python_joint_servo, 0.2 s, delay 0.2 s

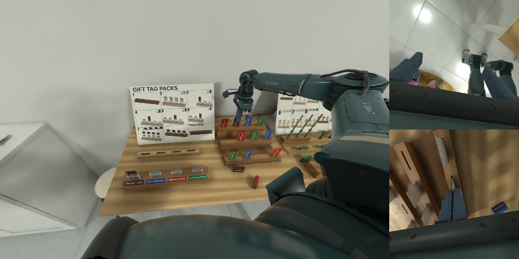R joints 99 68 -110 76 -84 79 -61, 476 -496 123, 0 0 -100, 92 -38 0, 1. L joints 85 85 -75 120 94 -98 36, 352 378 213, 0 0 -100, 0 -100 0, 110. Torso joints 380. Base. Head -28 42. Camera 103 -39 535, 65 -35 -67, -47 -88 0
right.servo_j([1.719, 1.194, -1.929, 1.333, -1.468, 1.371, -1.057])
right.gripper.move(0.001)
left.servo_j([1.479, 1.476, -1.316, 2.096, 1.646, -1.713, 0.624])
left.gripper.move(0.110)
torso.move(0.380)
base.move(0.000, 0.000, 0.000)
head.move(-0.490, 0.734)

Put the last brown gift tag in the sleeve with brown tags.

right.servo_j([1.733, 1.197, -1.922, 1.337, -1.469, 1.391, -1.056])
right.gripper.move(0.000)
